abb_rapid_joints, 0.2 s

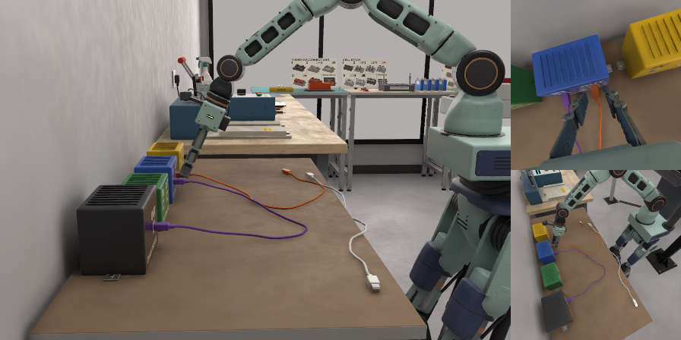R joints 15 51 8 78 -3 26 -10, 733 -104 931, 42 0 -91, 1 -100 0, 40. Torso joints 405. Base. Camera 607 1280 1244, -4 -97 -23, -100 4 0
MoveAbsJ [15.1,51.3,7.9,78.2,-2.6,26.4,-9.8], vmax, fine, tool0;
g_MoveTo 40.0;
Set_torso [405.4];
Set_base [0.0,0.0,0.0];

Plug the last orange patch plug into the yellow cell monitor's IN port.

MoveAbsJ [14.2,47.1,6.4,81.7,-2.1,26.8,-7.1], vmax, fine, tool0;
